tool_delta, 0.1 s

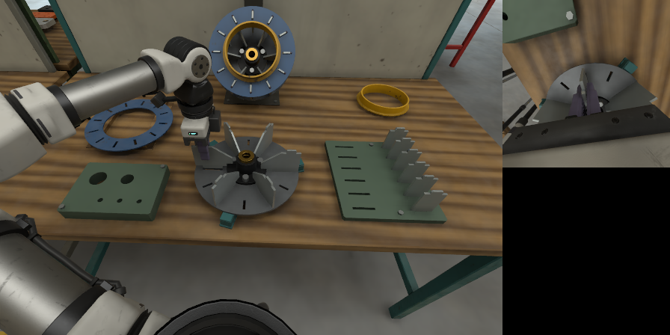R -110 414 429, 0 100 0, 4 0 100, 5. Base. Camera 499, 0 73 68, 100 0 0

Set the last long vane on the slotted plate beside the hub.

R501500502500500500495
